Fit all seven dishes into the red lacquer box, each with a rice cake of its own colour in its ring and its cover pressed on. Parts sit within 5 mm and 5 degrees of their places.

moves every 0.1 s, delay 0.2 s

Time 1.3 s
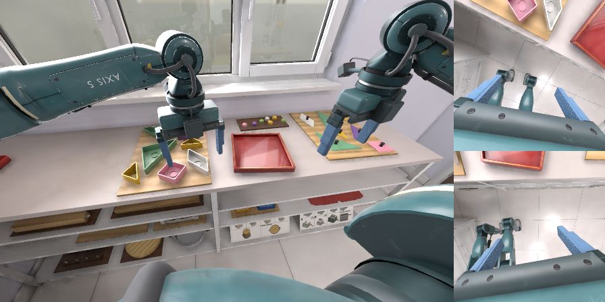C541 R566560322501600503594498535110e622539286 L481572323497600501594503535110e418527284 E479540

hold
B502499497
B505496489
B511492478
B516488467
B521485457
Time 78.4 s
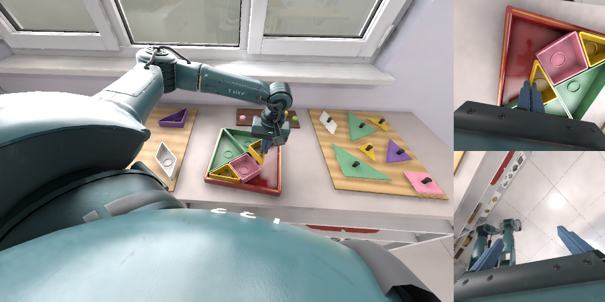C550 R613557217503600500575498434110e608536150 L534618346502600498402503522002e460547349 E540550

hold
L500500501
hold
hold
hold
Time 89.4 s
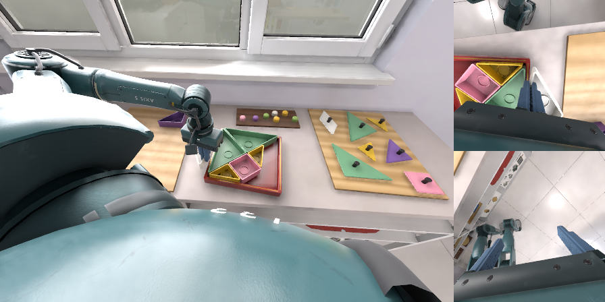C550 R613557217503600500575498434110e608535150 L487614335501600497411503545002e415543335 E540550

L541500500501513500500e542501521
L542500500500513499500
L540500501500513499500
L540500502500514500500
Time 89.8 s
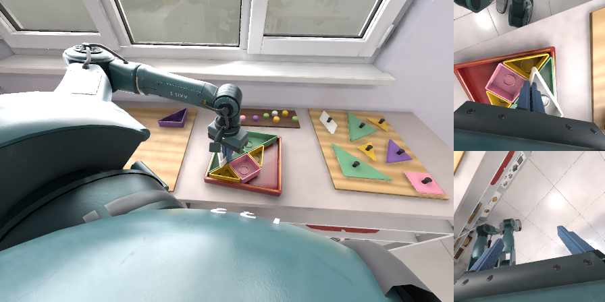C550 R613557217503600500575498434110e608536151 L505614335501600497422503562002e434544345 E540550

L541500502500513500500
L540500502501512500500
L536501503501511499500
L532502503500509499500
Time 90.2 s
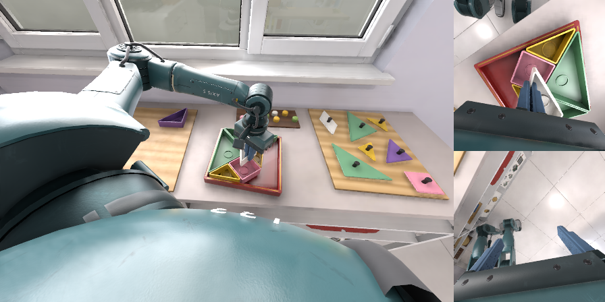C550 R613557217503600500575498434110e608536151 L521614335500600496434503575002e448545348 E540550

L525504502500506500500
L520506501501504500500
L514507501501502499500
L508506501500501499500
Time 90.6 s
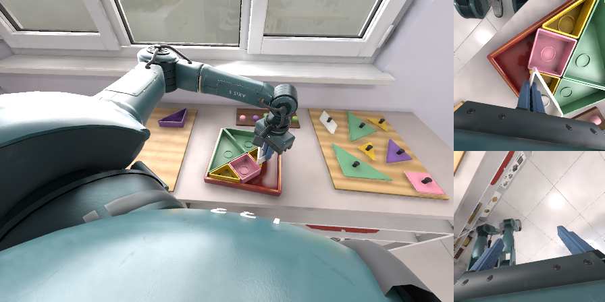C550 R613557217503600500575498434110e608536151 L535615336499600496445503584002e462546349 E540550

L504504501
L502502500
L502501500
hold
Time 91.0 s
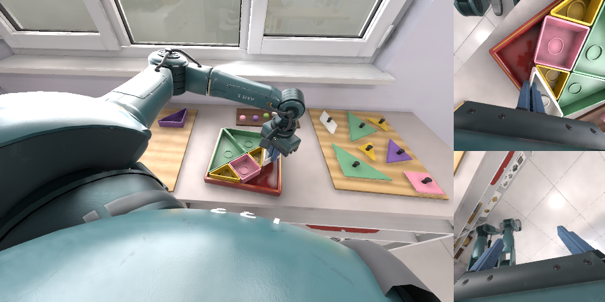C550 R613557217503600500575498434110e608536151 L540618337500600496447503585002e466548348 E540550

L501500501
hold
hold
hold
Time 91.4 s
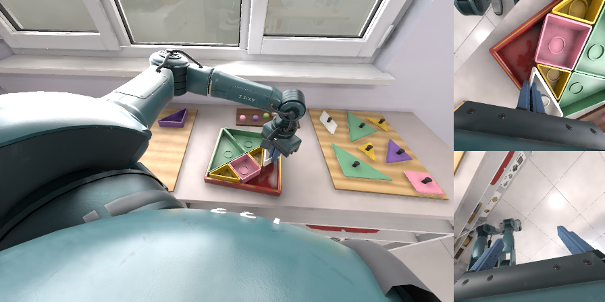C550 R613557217503600500575498434110e608536151 L540618337500600496447503585002e466548348 E540550

L500501499
L499502499
L499505500
L500507500
L500509500
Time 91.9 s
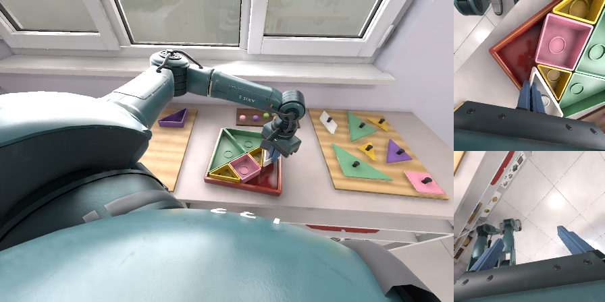C550 R613557217503600500575498434110e608536151 L540619337500600496447503585002e466548348 E540550

L500510500
L499510500
L499509500e502500500
Re500500500 L500507501
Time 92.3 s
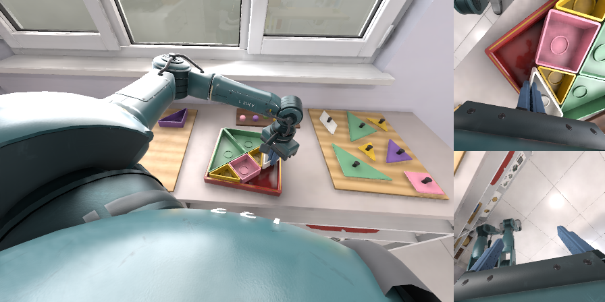C550 R613557217503600500575498434110e608536151 L540623337500600496447503585002e467550348 E540550

L500505502
L500505501
L500504501
hold
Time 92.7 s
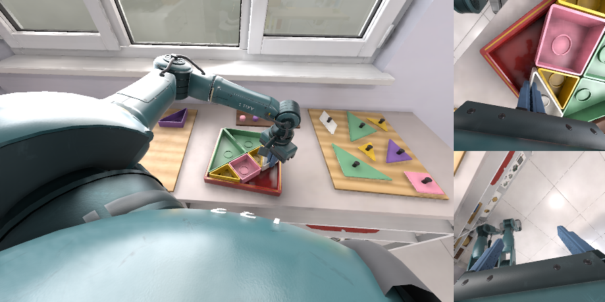C550 R613557217503600500575498434110e608536151 L540626337500600496447503585002e467551348 E540550

L501500500
L501500500
hold
hold
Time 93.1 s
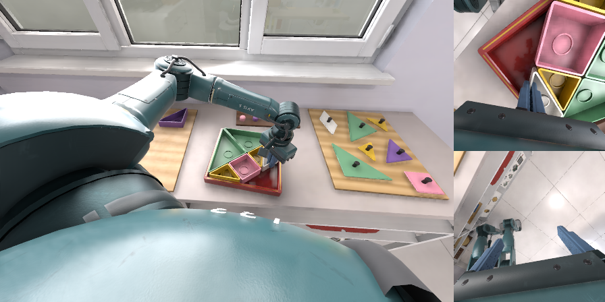C550 R613557217503600500575498434110e608536151 L540627337500600496447503585002e467551348 E540550

hold
L501500500
L501501500500499500500
hold
L501501500
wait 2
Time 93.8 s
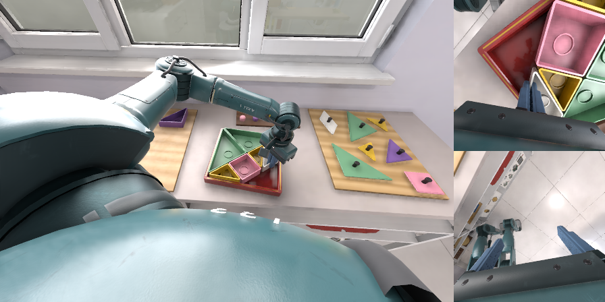C550 R613557217503600500575498434110e608536151 L540627337500600496446503584002e468551348 E540550

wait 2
L501501500500500500515
L501501500500500500513
L500500500
hold
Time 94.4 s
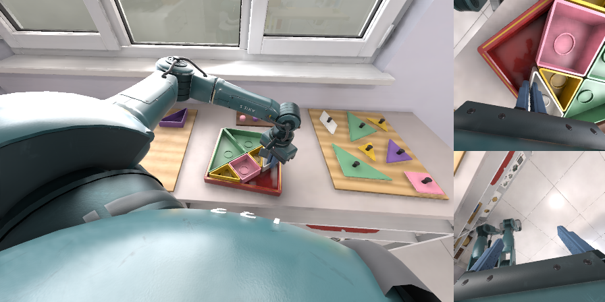C550 R613557217503600500575498434110e608536151 L541628337500600496446503584015e468551347 E540550

hold
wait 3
L500498500
L499495500
L499490500
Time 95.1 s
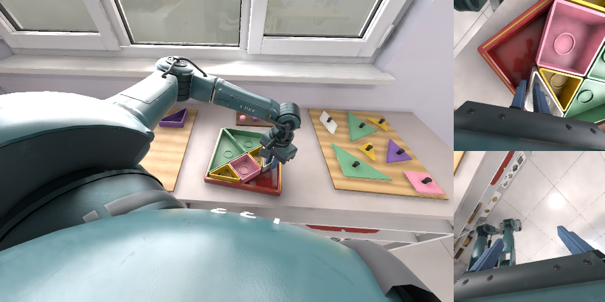C550 R613557217503600500575498434110e608536151 L541628337500600496446503584015e468551348 E540550

L499486501
L496483504500501500500
L491482506500502500500
L484485510500504500500
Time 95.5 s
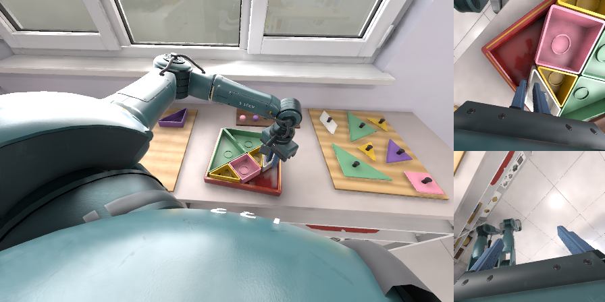C550 R613557217503600500575498434110e608536151 L540624338500600497446503584015e467550348 E540550

L476490513500505500500
L468494517500506500500
L463496520500507500500
L463496521500508500500
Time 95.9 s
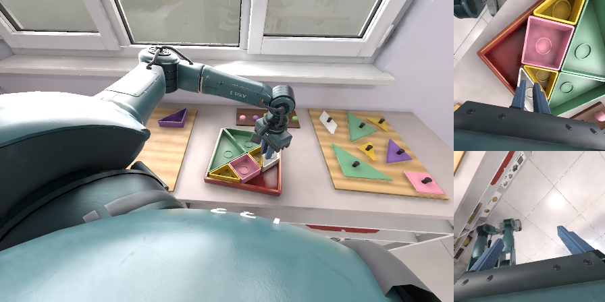C550 R613557217503600500575498434110e608536151 L531617343500600497452503587015e455546349 E540550

L463496522500508501500
L462497523500508501500
L461498523500508500504
L461499522500508500500
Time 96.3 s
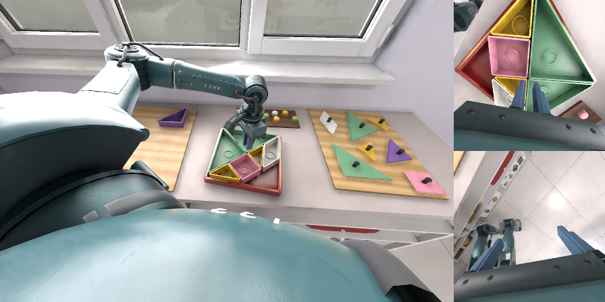C550 R613557217503600500575498434110e608536151 L515615352499600497462503593015e438544346 E540550

L461500520500508501500
L461499521500508501497
L462498522500508500500
L461497522500508500500
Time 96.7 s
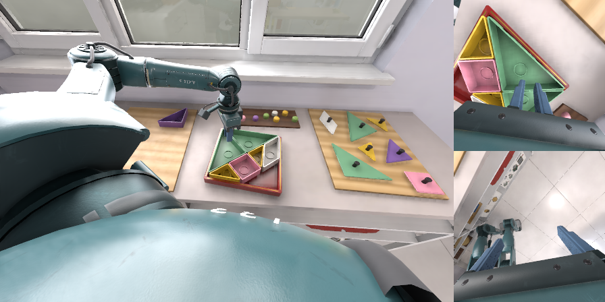C550 R613557217503600500575498434110e608536151 L498615361499600497474503597019e424543341 E540550

L461497522500507500500
L460498523500508500500
L460499524500508500500
L459499523500508501504
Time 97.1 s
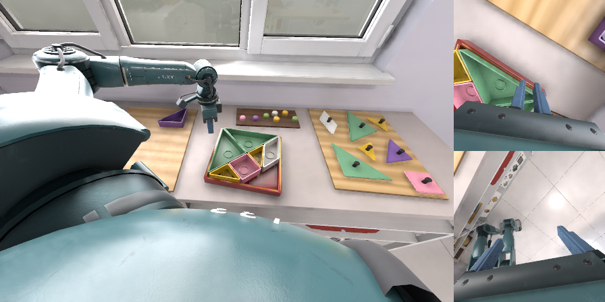C550 R613557217503600500575498434110e608536151 L481613371499600497486503599016e414542334 E540550

L459498523500508501500
L460498523500508500500
L461499524500507500497
L466503522500506500500
